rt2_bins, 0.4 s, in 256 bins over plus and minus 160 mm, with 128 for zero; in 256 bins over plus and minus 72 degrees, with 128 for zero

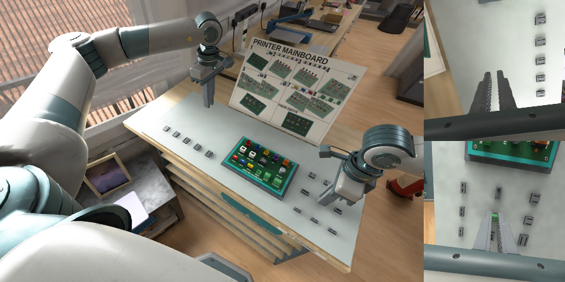R 468 -173 875, 0 -1 -100, 99 -16 0, 11. L 624 298 960, 0 0 -100, -99 17 0, 13. Base. Camera 124 35 1421, 56 28 -78, 45 -90 0

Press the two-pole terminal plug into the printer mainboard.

0 128 131 144 128 128 128 255 128 128 128 128 128 128 230 128 128 128
